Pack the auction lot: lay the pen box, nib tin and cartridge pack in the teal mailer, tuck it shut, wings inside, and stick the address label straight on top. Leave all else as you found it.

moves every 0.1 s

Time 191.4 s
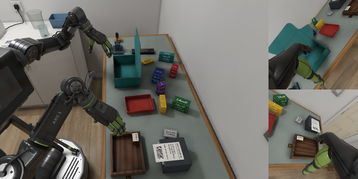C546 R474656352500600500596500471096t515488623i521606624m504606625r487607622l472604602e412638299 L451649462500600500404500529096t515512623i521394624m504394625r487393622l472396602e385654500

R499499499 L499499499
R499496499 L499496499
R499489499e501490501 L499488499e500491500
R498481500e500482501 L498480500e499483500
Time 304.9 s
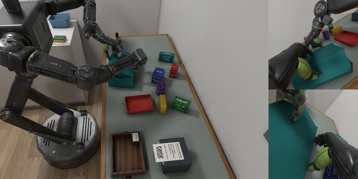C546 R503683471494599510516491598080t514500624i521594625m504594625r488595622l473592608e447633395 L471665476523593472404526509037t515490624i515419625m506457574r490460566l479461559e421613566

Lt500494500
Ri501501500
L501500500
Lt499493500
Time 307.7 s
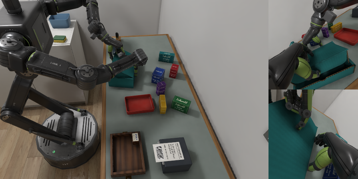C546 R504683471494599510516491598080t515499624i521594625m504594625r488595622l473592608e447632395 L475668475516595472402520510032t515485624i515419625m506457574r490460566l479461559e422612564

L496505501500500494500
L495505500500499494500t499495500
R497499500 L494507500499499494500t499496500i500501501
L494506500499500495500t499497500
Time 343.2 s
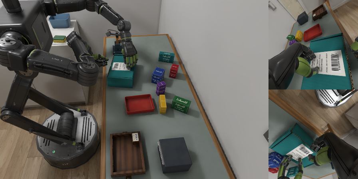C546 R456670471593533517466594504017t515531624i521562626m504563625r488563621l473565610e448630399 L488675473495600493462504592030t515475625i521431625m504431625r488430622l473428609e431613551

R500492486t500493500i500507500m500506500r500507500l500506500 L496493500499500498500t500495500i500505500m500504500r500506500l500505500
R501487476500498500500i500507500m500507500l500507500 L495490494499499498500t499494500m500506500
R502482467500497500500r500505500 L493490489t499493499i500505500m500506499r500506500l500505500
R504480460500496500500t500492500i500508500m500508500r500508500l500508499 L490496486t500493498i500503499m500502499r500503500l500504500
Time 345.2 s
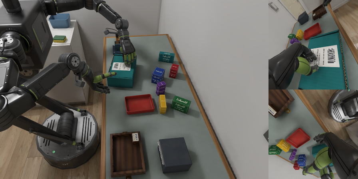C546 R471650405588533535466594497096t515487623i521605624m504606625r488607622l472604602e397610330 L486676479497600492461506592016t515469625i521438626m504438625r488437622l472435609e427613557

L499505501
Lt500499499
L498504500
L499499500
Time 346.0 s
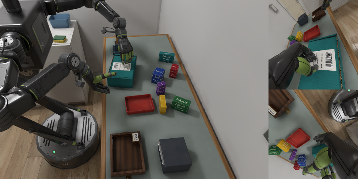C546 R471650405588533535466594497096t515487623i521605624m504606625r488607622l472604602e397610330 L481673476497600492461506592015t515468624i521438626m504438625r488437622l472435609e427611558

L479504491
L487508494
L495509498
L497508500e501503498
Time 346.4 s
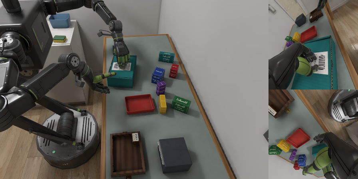C546 R471650405588533535466594497096t515487623i521605624m504606625r488607622l472604602e397610330 L477676474497600492461506592015t515468624i521438626m504438625r488437622l472435609e426611559

R499499501e501500500 L498505501
L498505501t500500501e501500499
hold
L498505500
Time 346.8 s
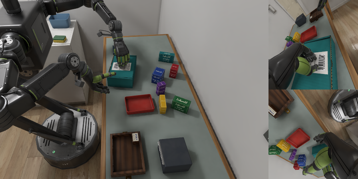C546 R471650405588533535466594497096t515487623i521605624m504606625r488607622l472604602e397610330 L477676474498600492461506592014t515467624i521438626m504438625r488437622l472435609e426610559

hold
hold
Lt500501500
hold
hold
R499499501
hold
Lt500501501
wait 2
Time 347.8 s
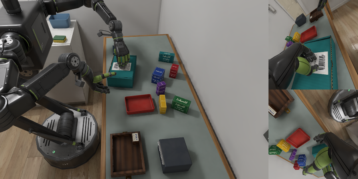C546 R471650405588533535466594497096t515487623i521605624m504606625r488607622l472604602e397610330 L477676474497600493461506592015t515468624i521438626m504438625r488437622l472435609e427610558

hold
hold
hold
hold
hold
hold
hold
hold
hold
hold
Lt500502500
hold
hold
R499499501
hold
hold
Lt499501500
hold
hold
hold
Lt500501501
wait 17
Lt499502501
hold
hold
hold
hold
hold
hold
hold
hold
hold
hold
Lt500502500
hold
hold
hold
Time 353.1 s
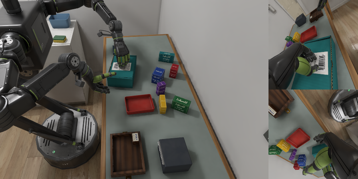C546 R471650405588533535466594497096t515487623i521605624m504606625r488607622l472604602e397610330 L477676474497600492461506592015t515468624i521438626m504438625r488437622l472435609e427610558

hold
hold
hold
hold
Lt500501501
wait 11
Lt500502500
hold
hold
hold
hold
hold
hold
hold
Lt499502501
hold
L498504501
L498499501
L496493500
L491489496
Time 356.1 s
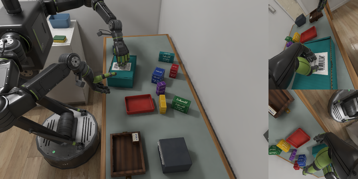C546 R471651405588533535466594497096t515487623i521605624m504606625r488607622l472604602e397610330 L476674473497600493461506592017t514470625i521438626m504438625r488437622l472435609e426609559

L485490492t501499500
L480498489
L480505489
L488508493
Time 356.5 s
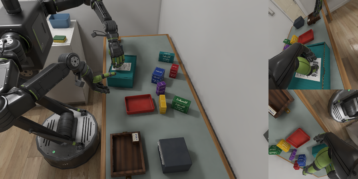C546 R471650405588533535466594497096t515487623i521605624m504606625r488607622l472604602e397610330 L468675469497600492462506592016t515469625i521438626m504438625r488437622l472435609e426607559

L496508497
L499508500
L499506501
L499507501t499499499
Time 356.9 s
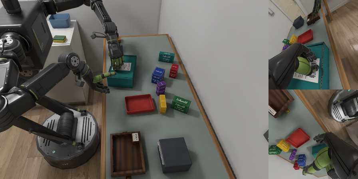C546 R471650405588533535466594497096t515487623i521605624m504606625r488607622l472604602e397610330 L468676468498600492461506592016t516469625i521438626m504438625r488437622l472435609e427607558

L499505501
L499500501
L499494502t499499500
L501490511e495495507
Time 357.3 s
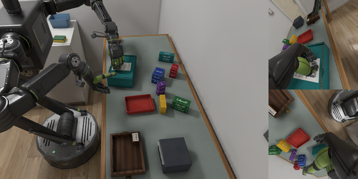C546 R472651405588533535466594497096t515487623i521605624m504606625r488607622l472604602e397610330 L469675469497600493462506592015t515468624i521438626m504438625r488437622l472435609e427607558

L502490520
L502496525
L502503524
L501507516
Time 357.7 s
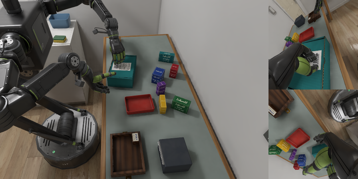C546 R471650405588533535466594497096t515487623i521605624m504606625r488607622l472604602e397610330 L470675479497600492461506592015t515468624i521438626m504438625r488437622l472435609e422608564

L500509507
L499508501
L499505500
hold
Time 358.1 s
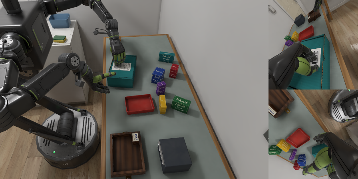C546 R471650405588533535466594497096t515487623i521605624m504606625r488607622l472604602e397610330 L470676479498600492461506592015t515468624i521438626m504438625r488437622l472435609e422610565

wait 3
Lm499500501
Lt500500501
hold
hold
L499503500
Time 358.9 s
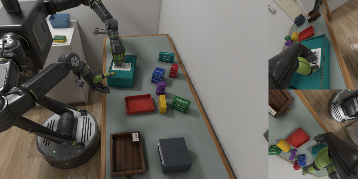C546 R471650405588533535466594497096t515487623i521605624m504606625r488607622l472604602e397610330 L470676479497600492461506592015t515468625i521438626m503439625r488437622l472435609e422609565

L499498501t500501500i500499500m500498501r500499500l500499500
L498489502
L498478504499499499500t500506499i500495499m501493500r500495500l500495500
R498498501 L498471511498498498500t500508499i500492499m501492499r500492500l500492500
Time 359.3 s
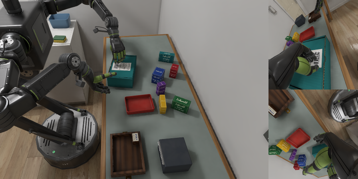C546 R471651405588533535466594497096t515487623i521605624m504606625r488607622l472604602e397610330 L470672480498600492461506592019t515470625i521437626m504436626r488436622l472434609e421608566

L497468518497497497500t500505500i500495500m500496499r500496500l500496500
L496467524497496497500t500514500i500486500m500487499r500487500l501489500e479487520
L496467527496495497500t500507500i500493500m500494500r500494500l500493500
L496469530496494497500t500517500i500484500m500484500r500487500l500483500
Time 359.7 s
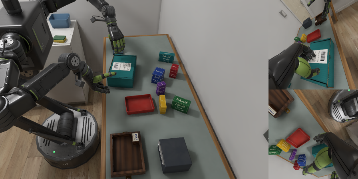C546 R471650405588533535466594497096t515487623i521605624m504606625r488607622l472604602e397610330 L469658489503599487456513589043t515482624i521424625m504424625r488424622l473423609e411603575

L496472531496494496500t500504500i500497500m500497500r500496499l500494500
L496472532495494496500t500514500i500487500m500486500r500486499l500488498
L496474532496494496500t500504500i500496500m500496500r500494500l500498499
L497477529497494497500t500515500i500485500m500485500r500485500l500490497e474497514
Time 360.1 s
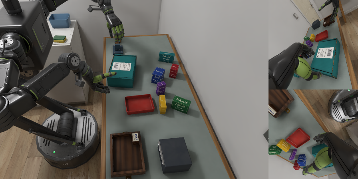C546 R471650405588533535466594497096t515487623i521605624m504606625r488607622l472604602e397610330 L468646503511598481449521583066t515494625i521413626m504412625r488412622l472410609e398602584

L498481523497496498500t500505500i500495500m500495500r500494500l501498499
L499488515498497498500t500515499i500485499m500484500r500484500l500489496
L499494509499498499500t500512498i500488498m500488500r500491500l500490496
Lr500492500l499491496
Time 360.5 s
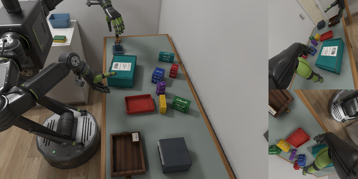C546 R471650405588533535466594497096t515487623i521605624m504606625r488607622l472604602e397610330 L468640510515597479445526580096t515508624i521397625m504398626r488397622l472400605e391602588

Lr500496499l500495497
L499499500
Lm500499500
Lr500499500
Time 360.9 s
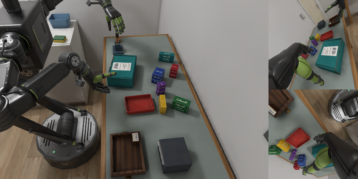C546 R471650405588533535466594497096t515487623i521605624m504606625r488607622l472604602e397610330 L468640510514597479445526580096t515512623i521398625m504394626r488394621l473397603e391602588

Ll499498499
hold
hold
hold
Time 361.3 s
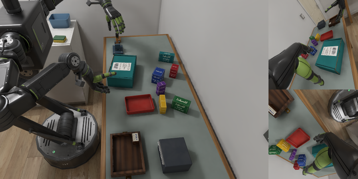C546 R471650405588533535466594497096t515487623i521605624m504606625r488607622l472604602e397610330 L468640510514597479445526580096t515512623i521398625m504394626r488393621l472396602e391602588

hold
hold
hold
hold
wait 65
done
